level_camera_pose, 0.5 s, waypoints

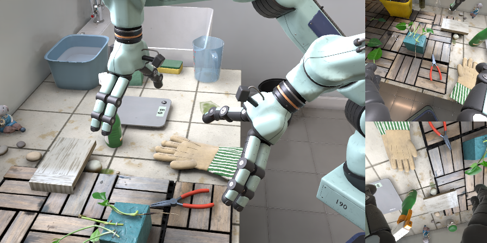R -124 489 760, -3 100 -2, -48 -3 -88, 152, tips 0 -119 156, 15 117 161, -15 117 161. L 65 494 578, -68 73 -5, -15 -7 99, 152, tips 0 119 156, 15 -118 160, -15 -118 160. Camera 694, 0 57 82, 100 0 0
R469622440497600498452497412152t500500500i500500500m500500500 L516623394432573495485493599152t500500500i500500500m500500500

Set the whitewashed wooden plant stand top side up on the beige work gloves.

R453635437494600499412494452152i500501499m500501499 L497637415410543507509503600152i500500499m500500499
